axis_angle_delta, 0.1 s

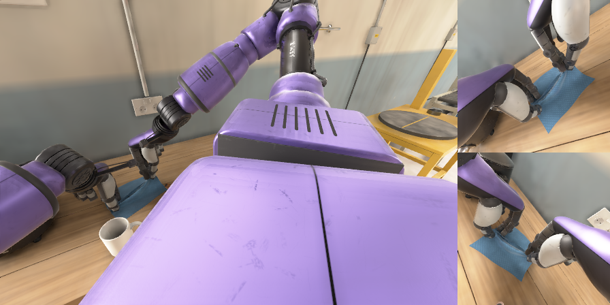R 574 -589 923, 3 5 -100, 97 -24 2, 0, tips 26 73 218, 41 87 219, 11 91 220, -18 75 98, -39 74 89. L 647 -444 875, -2 -5 -100, -79 61 -1, 20, tips 26 -60 216, 41 -105 218, 11 -106 218, -17 -71 105, -37 -70 95. Camera 85 -85 1453, 22 -80 -56, -96 -28 1

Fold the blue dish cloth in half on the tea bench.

right position: 0.0 0.0 0.0; thumb: 0.1 1.9 -0.7; index: -0.3 -0.9 -0.3; middle: -0.1 -0.9 -0.4; ring: 0.0 0.0 -0.1; little: 0.1 0.0 0.0
left position: 0.0 0.0 -0.3; rotation: -0.87 -0.17 0.46 0.6; gripper: 0.9; thumb: 0.1 -1.1 -0.3; index: -0.1 0.6 -0.1; middle: 0.0 0.5 -0.1; ring: -0.1 -0.2 -0.3; little: 0.0 -0.1 -0.2
